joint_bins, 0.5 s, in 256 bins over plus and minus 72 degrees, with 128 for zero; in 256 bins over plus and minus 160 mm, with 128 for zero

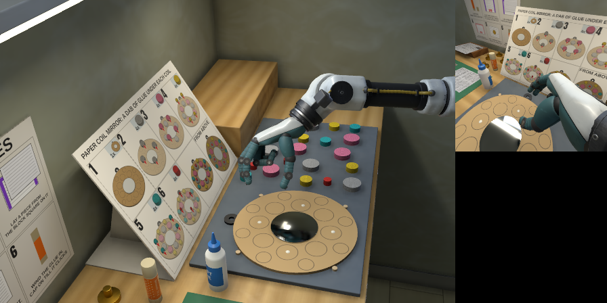R joints 1 41 99 66 -49 11, 489 -335 99, 14 53 -84, 99 -5 13, 57, tips 15 11 124, 24 83 125, 7 84 125, -10 40 66, -21 39 59. Torso joints 405. Base. Camera 465 486 684, 10 -84 -53, -99 -8 -7

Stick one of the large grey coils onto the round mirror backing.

113 155 130 141 135 102 155 128 128 128 128 128 128 128 128 128 128 128 128 128 128 128 128 128 128 128
